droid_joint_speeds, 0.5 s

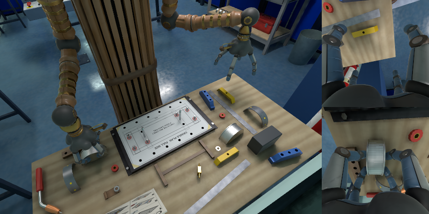R joints -4 -28 20 111 9 -85 33, 300 -380 49, 0 0 -100, 67 -74 0, 62, tips 0 -43 177, 40 6 176, 6 39 176, -39 -6 176. L joints -7 -22 46 120 16 -104 -3, 283 520 174, 0 0 -100, -87 -50 0, 195, tips 0 110 179, 110 0 179, 0 -110 179, -110 0 179. Torso joints 694. Base. Camera 839 -232 813, -60 28 -75, 48 87 -6

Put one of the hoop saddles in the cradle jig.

[-0.23, -0.06, -0.03, 0.20, 0.01, -0.14, -0.31, 0.76, 0.000, 0.000, 0.000, 0.000, -0.013, -0.002, -0.006, -0.001, -0.001, 0.001, 0.009, -0.003, 0.00, 0.00, 0.00, 0.00, 0.00, 0.00, 0.00, 0.00, 0.000, 0.000, 0.000, 0.000, 0.000, 0.000, 0.000, 0.000, 0.000, 0.000, 0.000, 0.000, 0.001, 0.000, 0.000, 0.000]
